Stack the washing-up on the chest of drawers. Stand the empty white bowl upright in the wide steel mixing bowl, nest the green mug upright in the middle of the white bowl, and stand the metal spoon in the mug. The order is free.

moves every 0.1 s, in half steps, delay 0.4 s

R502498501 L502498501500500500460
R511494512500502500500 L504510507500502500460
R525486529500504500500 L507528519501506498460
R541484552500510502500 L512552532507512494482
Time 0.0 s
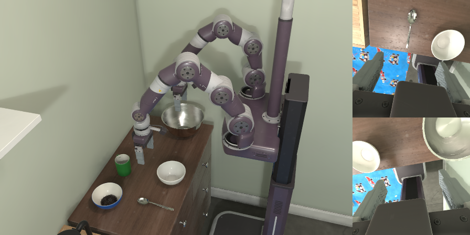C536 R492750622500600500532500595094e542645621 L452752531500600500532500595094e501646530

R554486571502520501500 L514574542510522491500
R563488582502526501500 L515588546512528491500
R564492588504528499500 L515594546514528490500
R568496587504530499500 L519596545514528490500
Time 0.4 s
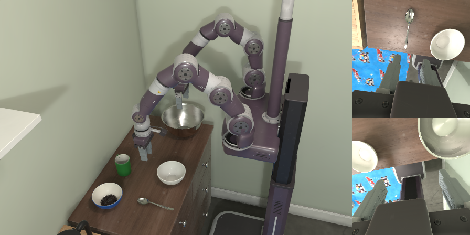C536 R495748626500600500534500594094e545644622 L452757533502600501535498594036e499647531

R573496581504530501500 L520596542517528492500
R577496580504528501500e534486521 L519596539517528494500
R577498580504528501500e526488523 L517598537517528494500
R573502583504530501500 L510588535515524494500
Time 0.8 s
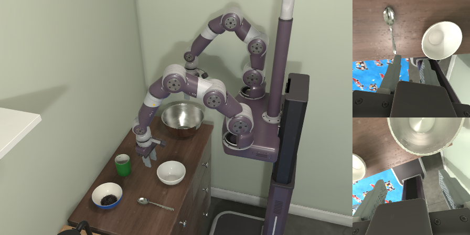C536 R507747644499600501552500586094e554640627 L455776543511599509552487584036e489660534

R572504586504530499500 L507570527514518497500
R570502588504528499500 L504542518510512498500
R568502587504528501500
R567504583506530501500 L502500500
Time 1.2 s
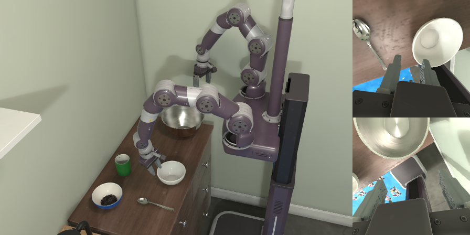C536 R523746662497600503569500572094e562638632 L459798552520596517567474569036e479678538

R570506578506530501500
R564510569504526501500 L502498500500500502500
R550514556502520500500
R533512535502512500500 L500500500
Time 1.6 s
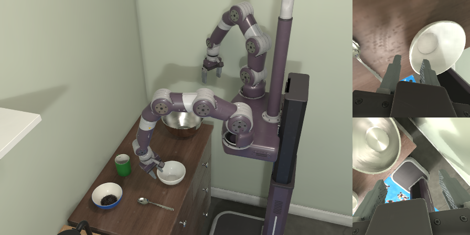C536 R539748683496600505585500553094e567639641 L459806555524595520571469563036e476689539

hold
hold
hold
hold
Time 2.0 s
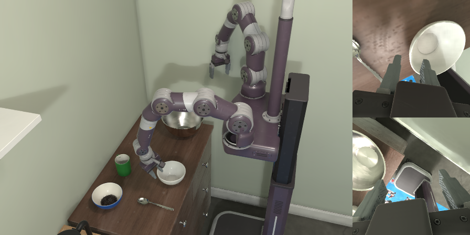C536 R549750695496600507591501541094e569641647 L459806555523595521572469563036e476688539

hold
hold
R502498500 L503496497
hold
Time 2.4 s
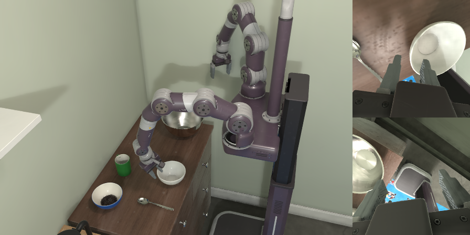C536 R549750695496600508592501540094e570641649 L459806555523595521572469563036e476689539

hold
L502502500
L502518501
L505534505
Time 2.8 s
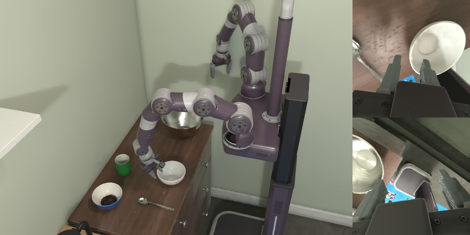C536 R549750695496600508592500540094e570641648 L459805555523595521572469563036e476688539

L508542506500500500500
L510546508
L510540508
L510532506
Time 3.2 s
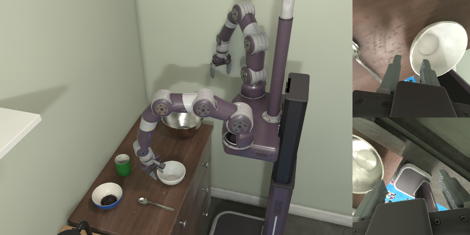C536 R550750695496600508592501540094e570641648 L459808555523595521572469563036e476690539

L507524504
L505518505
L505510503
hold
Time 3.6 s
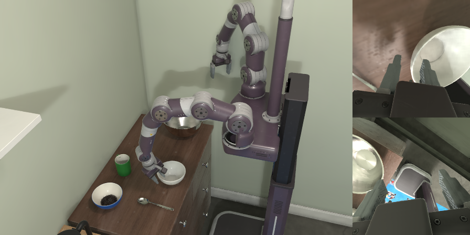C536 R549750695496600508592500540094e570641648 L461818557524595520571469563036e475698541

hold
L502498500500500500464
hold
hold
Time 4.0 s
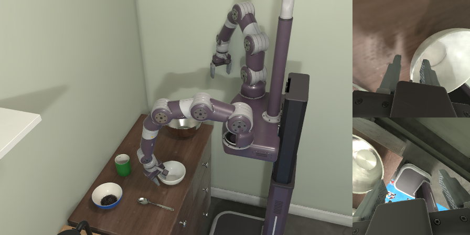C536 R550750695496600508592500540094e570641648 L462821558523595520572469563036e474702542

hold
hold
hold
L498484499
L496466501
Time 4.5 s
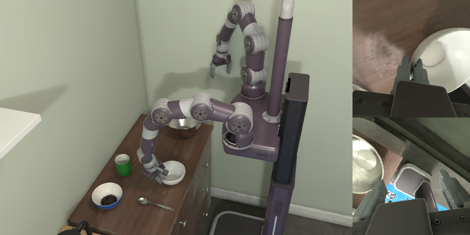C536 R550750695496600508592500540094e570641648 L462821558523595520572469563010e475702542

L504446516501496498500
R504498499 L514428532501492498500
L523424554501486498500
L528428575501480498500
L531438587501478498500
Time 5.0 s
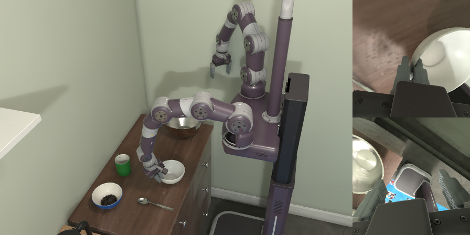C536 R549750695496600508592500540094e570641648 L461818558523595520572470563010e475699542

L534444591501478498500
L530444592501478498500
L528444590503478497500
L529450594503478497500
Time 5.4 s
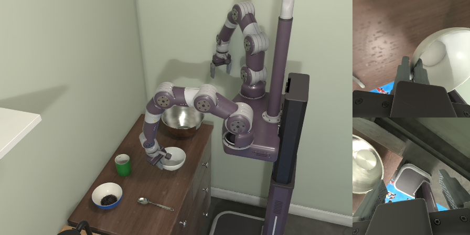C536 R550750695496600508592500540094e570641648 L465803570520595522564470570010e480685549

L530456598503478497500
L528462600504478499500
Re496494507 L526466601504478499500e524492525
L530468602503478497500
